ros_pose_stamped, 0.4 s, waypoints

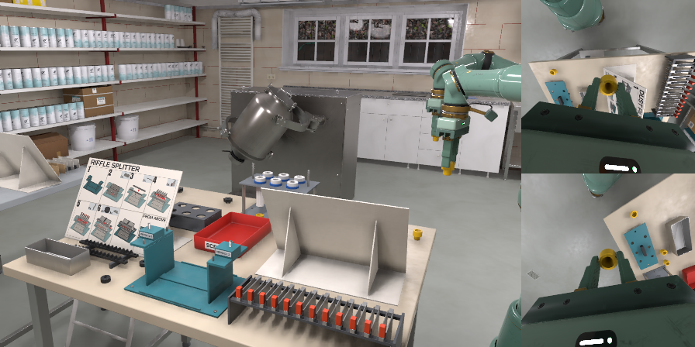R 392 -234 376, 0 0 -100, 43 90 0, 31. L 391 225 374, 0 0 -100, 43 90 0, 30. Base. Camera 533 1477 663, 28 -92 -27, -96 -30 1
right_pose: {position: {x: 0.3917, y: -0.2342, z: 0.3763}, orientation: {x: 0.219, y: 0.976, z: -0.001, w: 0.002}}
right_gripper: {position: 0.0306}
left_pose: {position: {x: 0.3906, y: 0.2245, z: 0.3737}, orientation: {x: 0.220, y: 0.976, z: 0.000, w: 0.002}}
left_gripper: {position: 0.0299}
base: {forward: 0.0000, left: 0.0000, turn_left: 0.000}

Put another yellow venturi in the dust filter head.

right_pose: {position: {x: 0.3918, y: -0.2341, z: 0.3763}, orientation: {x: 0.219, y: 0.976, z: -0.001, w: 0.001}}
right_gripper: {position: 0.0267}
left_pose: {position: {x: 0.3906, y: 0.2245, z: 0.3737}, orientation: {x: 0.219, y: 0.976, z: 0.000, w: 0.002}}
left_gripper: {position: 0.0264}
base: {forward: 0.0036, left: -0.0977, turn_left: 0.088}
